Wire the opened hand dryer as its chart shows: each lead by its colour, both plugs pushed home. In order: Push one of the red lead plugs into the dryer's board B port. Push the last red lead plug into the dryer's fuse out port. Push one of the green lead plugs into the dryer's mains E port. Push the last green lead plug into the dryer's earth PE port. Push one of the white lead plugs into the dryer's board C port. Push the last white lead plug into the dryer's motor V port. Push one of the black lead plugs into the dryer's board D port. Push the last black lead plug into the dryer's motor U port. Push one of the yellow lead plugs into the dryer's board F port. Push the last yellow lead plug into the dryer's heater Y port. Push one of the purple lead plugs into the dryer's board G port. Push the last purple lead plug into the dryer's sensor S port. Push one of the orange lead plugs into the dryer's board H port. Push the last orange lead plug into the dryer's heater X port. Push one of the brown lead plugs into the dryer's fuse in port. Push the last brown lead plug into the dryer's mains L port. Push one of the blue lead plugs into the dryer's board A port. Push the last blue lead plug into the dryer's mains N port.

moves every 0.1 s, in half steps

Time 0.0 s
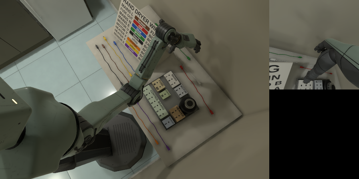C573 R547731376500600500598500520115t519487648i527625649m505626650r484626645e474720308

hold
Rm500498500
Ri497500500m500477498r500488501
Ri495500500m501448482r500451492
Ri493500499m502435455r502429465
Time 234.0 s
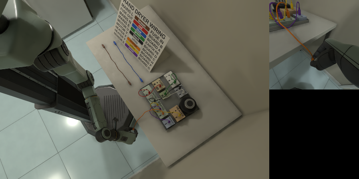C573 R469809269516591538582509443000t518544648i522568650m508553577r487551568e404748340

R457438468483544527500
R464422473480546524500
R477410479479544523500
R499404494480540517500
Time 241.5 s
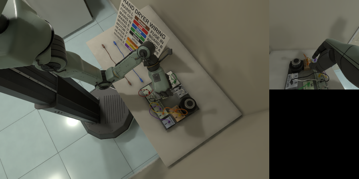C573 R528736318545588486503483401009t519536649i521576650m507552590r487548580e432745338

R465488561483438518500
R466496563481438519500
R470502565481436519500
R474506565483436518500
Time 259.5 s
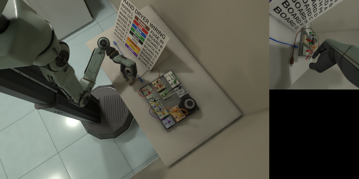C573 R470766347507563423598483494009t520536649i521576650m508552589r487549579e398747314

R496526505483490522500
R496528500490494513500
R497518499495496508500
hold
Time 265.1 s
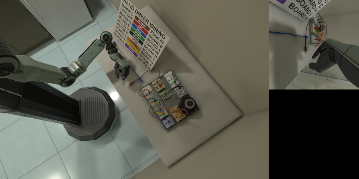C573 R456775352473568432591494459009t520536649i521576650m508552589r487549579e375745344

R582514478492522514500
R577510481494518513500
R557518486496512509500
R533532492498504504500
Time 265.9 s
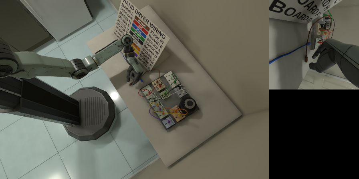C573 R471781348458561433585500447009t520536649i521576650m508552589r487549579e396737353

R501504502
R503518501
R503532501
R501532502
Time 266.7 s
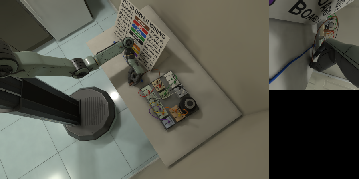C573 R471788348459562433585500447005t520539649i521574651m508552589r487549579e397736354

Rt500504500i501493499
Rt500504500i501492499
Rt500499500i501493499
Rt501511496i503486495m500500499r500500499
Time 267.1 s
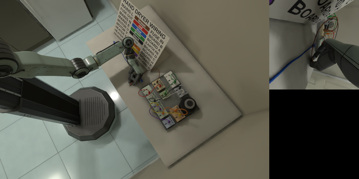C573 R472788348459562433585500448001t520541649i521571651m508552589r487549579e397736354

Rt503524491i505474489m500500496r500500496
Rt504534485i506467483
Ri505469484m500500496r500500496
Rt506530487i503467484m500500496r500500497
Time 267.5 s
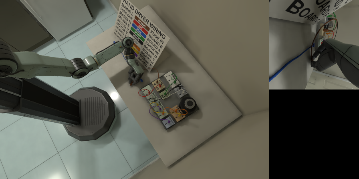C573 R471788348459562433585499447000t515544647i523567650m508553585r487549575e397736354

Rt508530487m500500496r500500497
Ri506468484m500500496r500501497
Rm500500496r500501497
R496498498
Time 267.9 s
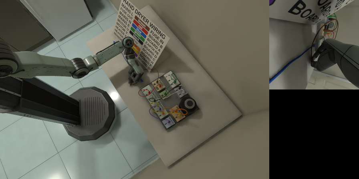C573 R471788348459562433585500448000t515544648i522567650m508553580r487550572e397736354

R496482493503500498500m500500497r500501497
R498460489509502495500t509527489i505473487m500501497r500501497
R503438482513502490500t508520493i503479491m500501497r500501497
R507426472519502486500t508522492i504478490m500501498r500501498
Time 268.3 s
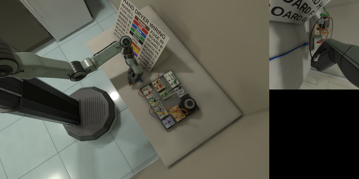C573 R472778346462569439585499447000t516543648i522567650m508554576r487551568e393739350

R515426467525504480500t508526490i505475489
R525428464530506477500t508530487i506471486
R535428462535506474500t508532486i503469484
R547426462541506468500t509532486
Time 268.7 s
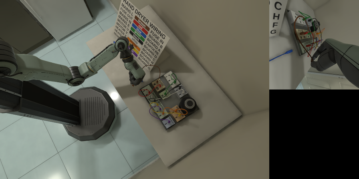C573 R477765339473586457583497444000t515543648i522566650m508554575r487551567e391741343

R558432464543506467500
R567440471543506467500t509528489i504473487
R576450479543506467500t508520493i502480492m500501499r500501499
R584458488542506465500t508521492i502479491r500501500
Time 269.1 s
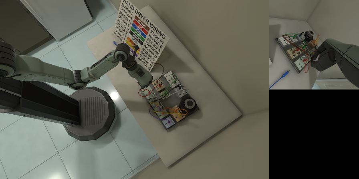C573 R495751334499600493579496438000t516543648i523567650m508554575r487552567e396740337

R586468499542508465500t509525490i504476489
R588478509543508467500t508529489i505472487m500499501
R586492522541506468500t508532487i506469485
R585506535537506468500t508532486
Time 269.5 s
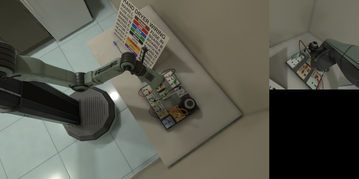C573 R515747338523594523574498433000t516543648i523567650m508554575r487552567e402737333

R580524547534504472500
R573540558531504474500t509532486
R557558561522504479500
R538574559513502487500
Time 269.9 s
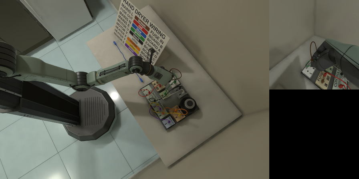C573 R530756350538583540572500431000t516544648i523567650m508554576r487552567e403737333

R521578541
R507574524502500496500
R500562512
R496548505t508532487i506467484r500499500
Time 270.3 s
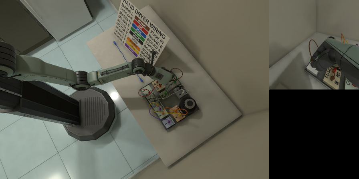C573 R533770355540581542572500431000t516544648i523567650m508554576r487552567e402737335

R495530503i505468484
R497514502t506525491i504475489m500501499
Rt506518494i503482493r500501499
Rt506516495i502484494
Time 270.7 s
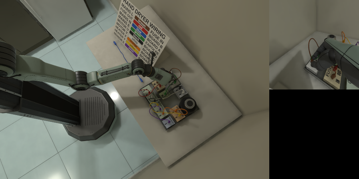C573 R532772355540581542572499431000t515543648i523566650m508555575r486552567e401738335

hold
R499502498505500504500r500500501
R498506497512500512500
R498508497511500510500
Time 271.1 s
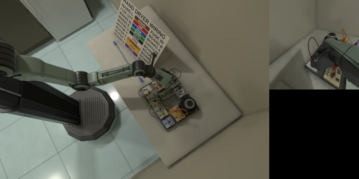C573 R532773355537581545572505431000t516543648i523567650m508555575r487553567e402737334

R499508498
R498510501501500502500
R498510501
R498508501
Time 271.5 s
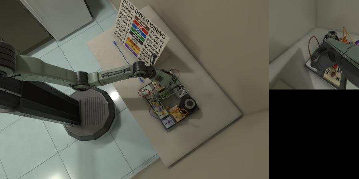C573 R532775355536581547572508431000t516543648i523567650m508555575r487552567e403737334

R499510498t505519494i502481493m500499501r500499500
R499514498t506522493i503478491
R498518501t506526491i504475489
R499520503t507529489i505472487
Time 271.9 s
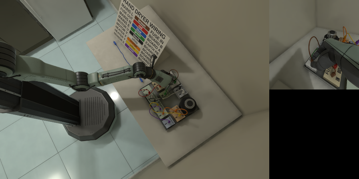C573 R532776354536581547572508431000t515542648i522566650m508554575r487552567e402737334

R497522502t508532487i506469485
R497524502t508534485i505468483
R498528501
R503502501500500500500
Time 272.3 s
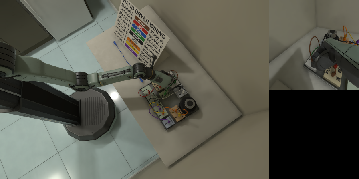C573 R532777354536580547572508431000t515543648i523565650m508554576r487552567e402737334

R499496503t508534486
R499498503500500500500
hold
hold
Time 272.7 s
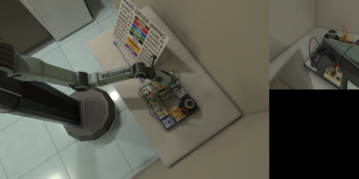C573 R532777354536580547572508431000t514543648i523565650m508554576r487552567e402737334

hold
R498498501498500501500i505468484
R497498502499500503500t508526490i504476489m500500503r500499502
Rt506509497i500494496m500498508r500497507
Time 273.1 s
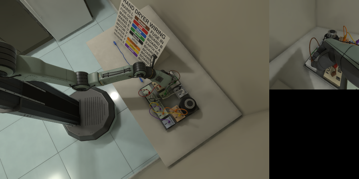C573 R532777355535581547572508431000t514543648i522566650m508554577r487551568e402737334

Rt506495501i499508500m500499508r500498508
Rt506493501i499510500r500499507
Rt506492501i499510500m499500504r500500509
Ri499507500m499500504r500499508
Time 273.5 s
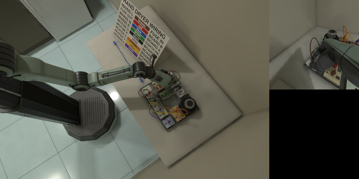C573 R531776355535581547572508431009t520536649i521576650m508552585r487549579e402737334

Rt500499500i499505500
R501498497m500500503r500499500
R495480491m500500503r500500498
R487458482i499500501m500500503
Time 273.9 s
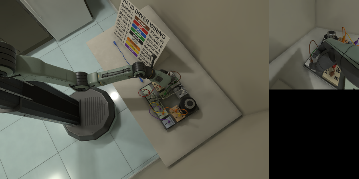C573 R530773353535581547572508431011t520536649i520580650m508552589r487548581e402737334

R481434472i500499501
R477414463i500497500m500501500
R473398453i501497499m500500499
R471394452497498499500
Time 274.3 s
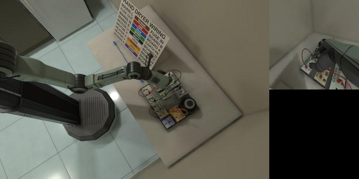C573 R525754345536581546572508431009t520536649i521577650m508553590r487548580e400738331

R469406469477492493500i500499500
R467422492455486488500
R457442515444482485500
R447458525437480485500
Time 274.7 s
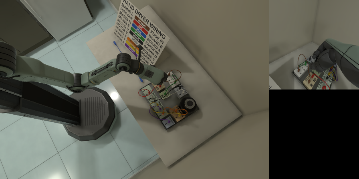C573 R516739343540589521578478441009t520536649i521577650m508552589r487548580e396740332

R442478531437478489500
R440496537439476495500
R435520540443474502500
R430538543448472506500
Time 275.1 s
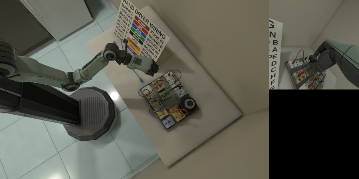C573 R502740350542590488586457472009t520536649i521577650m508552589r487548580e384744336

R431550540450470510500
R432558535449470513500
R442564528447470514500
R454570524446470512500
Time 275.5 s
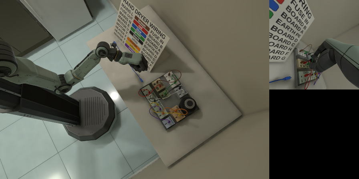C573 R490750355539585465591460505009t520536649i521577650m508552589r487548580e370747334

R465572519445472513500
R473572517445472513500
R480572510446472512500
R486574499450476514500
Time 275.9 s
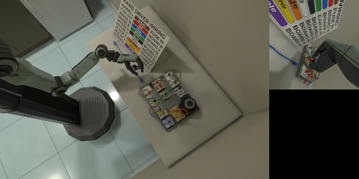C573 R483768357543565438589481542009t520536649i521577650m508552589r487548580e362748331

R496564490459480513500
R508554486466482514500
R512548485477486512500
R512542488488492507500
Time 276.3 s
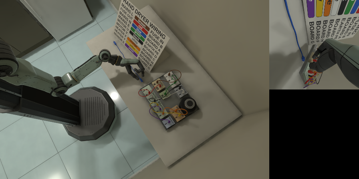C573 R484778355545554429585499553009t520536649i521577650m508552589r487548580e362748331

R506526494
R502508499
R500500500500500500500
hold
R500502500
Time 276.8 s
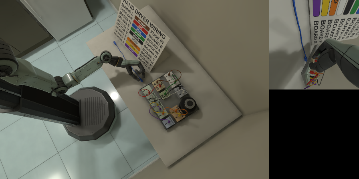C573 R485781354545553429584502554009t520536649i521577650m508552589r487548580e363748331

R498516501502500499500
R496532500
R497534499
R500528500t500501500i500498500
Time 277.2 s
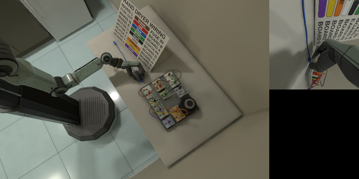C573 R485786354546553429584501554009t520536649i521577650m508552589r487548580e362748331

R500516500t500505500i501495500
Ri501495500
Rt500505500i501494500
Rt500505500i501494500
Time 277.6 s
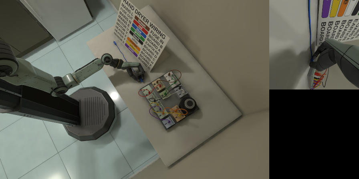C573 R485789354546553429584501554002t520541649i521572651m508552589r487548580e362748331

Ri501494500
Rt500500499i500497499
Rt501511496i502487495m500500498r500500498
Rt502524490i504475489m500500496r500500496
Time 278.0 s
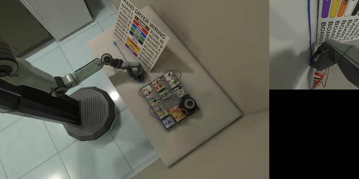C573 R485789354546554429584501555000t520542648i521569650m508552589r487548580e362748331

Rt503527490i505474489
Rt502519494i503482493m500500496r500500496
Rt503514496i503486495m500500496r500500496
Rm500500496
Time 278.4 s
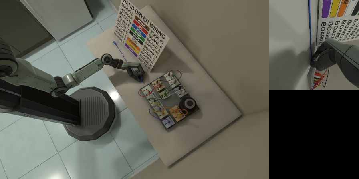C573 R485789354546554429584501554000t519544648i522568650m508552585r487548576e362748331

Rt502511496i502488496
Rt500505499i500495499m500500501r500500501
Rt499500500i499500500m500500503r500500502
Ri500501500
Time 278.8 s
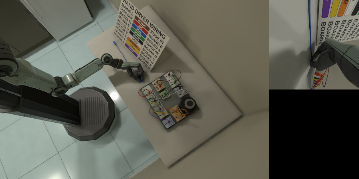C573 R485789354546554429584501554000t519542649i521569651m508552583r487548574e362748331

Rt500500499m500500501
Rt500499499i500501499
Rt501498500i500503500
Rt500497500i499504500
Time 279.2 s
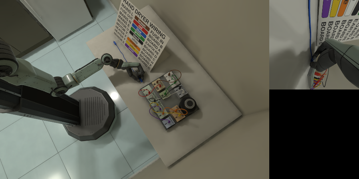C573 R485789354546554429584501554002t519541648i521571650m508553585r487548575e362748331

hold
R502502499t500499500
Rt501501500i500499500m500500505r500500505
R501502497t501504500i501496500
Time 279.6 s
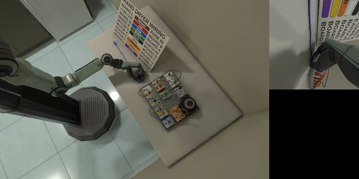C573 R485789354546554429584501555005t519539648i521573650m508552585r487548576e362748331

hold
Rt500503500i501495500
R499504498500500500500t500503501i501494500
Rt500499500i500497499
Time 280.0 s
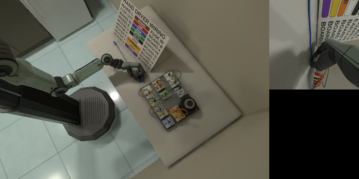C573 R485789354546553429584500555001t519542649i521571651m508553589r487548580e362748331

R499504498t501510497i502488496m500500499r500500498
Rt503522491i505476490m500500496r500500496
Rt504532486i506467484
Rm500500496r500500496
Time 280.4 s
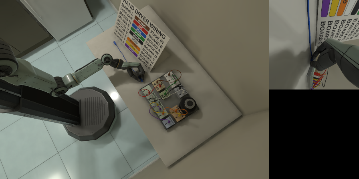C573 R485788353546553429584500555000t519545647i525569651m508553586r487548577e362748331

Ri503467483m500500496r500500497
Rt507528488m500500496r500500497
Ri505467484m500500496r500501497
Rt508529487m500500496r500501497
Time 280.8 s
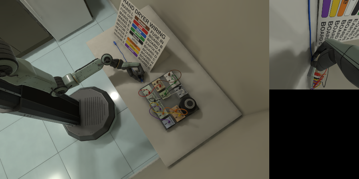C573 R485788354546553429584500555000t517545647i522569650m508553582r487548573e362748331

hold
Rm500500497r500501497
Rm500501497r500501497
R499502498
